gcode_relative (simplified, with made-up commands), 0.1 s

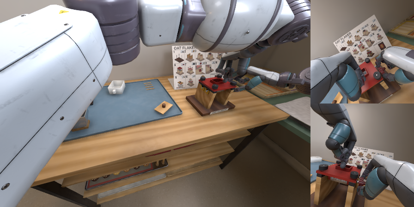R 719 -477 123, 37 50 -78, 87 11 48, 14, tips 22 35 153, 23 82 155, 9 56 78. L 691 -396 178, 1 -1 -100, -99 -12 0, 0, tips 30 -55 100, 26 -58 153, 8 -54 93. Camera 263 -9 400, 78 -8 -62, -11 -99 0

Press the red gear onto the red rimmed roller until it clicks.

T1 G91 G1 X-1.0 Y1.5 Z0.0 A0.0 B0.0 C0.0 S0.5
